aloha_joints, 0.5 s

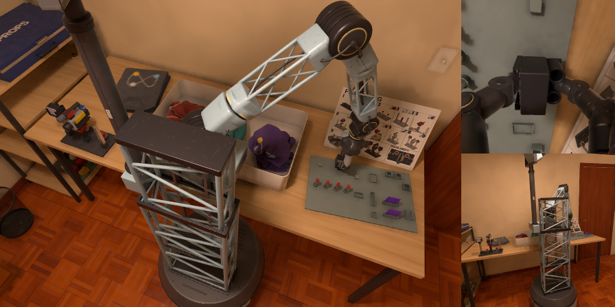R joints 54 47 1 109 2 24 -63, 439 -500 72, 3 0 -100, 99 14 3, 35, tips 0 -30 175, 30 99 175, 0 28 177, -30 102 173. Torso joints 581. Base. Camera -507 -310 1181, 57 22 -79, 36 -93 0
[0.945, 0.818, 0.015, 1.897, 0.034, 0.414, -1.104, 0.23, 0.000, -0.030, 0.175, 0.030, 0.099, 0.175, 0.000, 0.028, 0.177, -0.030, 0.102, 0.173, 0.581, 0.000, 0.000, 0.000]

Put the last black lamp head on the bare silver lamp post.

[0.945, 0.741, 0.015, 1.908, 0.030, 0.480, -1.099, 0.13, 0.000, -0.018, 0.172, 0.030, 0.099, 0.175, 0.000, 0.009, 0.171, -0.030, 0.096, 0.176, 0.581, 0.000, 0.000, 0.000]
